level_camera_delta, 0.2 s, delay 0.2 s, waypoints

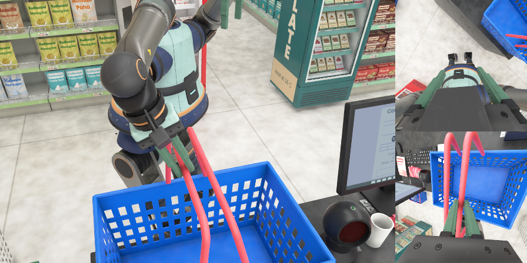R -25 453 488, 37 92 10, -89 38 -25, 14. L 95 323 949, 0 100 0, -48 0 -88, 80. Camera 874, 0 60 80, 100 0 0

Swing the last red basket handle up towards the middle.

R507501502502500496498 L500500500
